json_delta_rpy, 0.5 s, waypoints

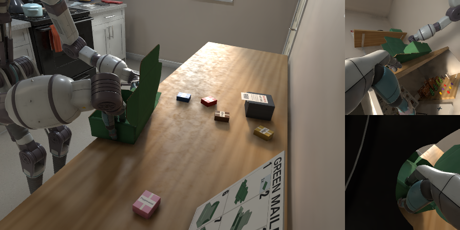R 657 -179 885, 0 0 -100, -29 96 0, 4, tips 22 47 152, 30 72 153, 6 70 153. L 518 241 774, 51 -66 -56, -34 44 -83, 119, tips 21 14 151, 30 -130 154, 6 -130 155. Base. Camera 1086 -780 1416, -29 80 -52, 92 38 7

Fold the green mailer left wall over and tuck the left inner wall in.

{"right": {"position": {"x": -0.2, "y": 0.0, "z": 0.7}, "rotation": {"roll": 0.0, "pitch": -0.1, "yaw": 0.0}, "grip": 0.00, "thumb": {"thumb_x": -0.4, "thumb_y": 17.5, "thumb_z": -7.0}, "index": {"index_x": -0.3, "index_y": -11.1, "index_z": -4.3}, "middle": {"middle_x": 0.3, "middle_y": -6.9, "middle_z": -3.1}}, "left": {"position": {"x": 1.3, "y": -9.1, "z": 73.4}, "rotation": {"roll": 0.1, "pitch": 0.0, "yaw": 0.0}, "thumb": {"thumb_x": 0.0, "thumb_y": 0.4, "thumb_z": 0.8}, "index": {"index_x": -0.1, "index_y": 0.3, "index_z": 0.1}, "middle": {"middle_x": 0.0, "middle_y": 0.6, "middle_z": -0.1}}, "base": {"forward": -0.1, "left": 0.1, "turn_left": 0.0}}
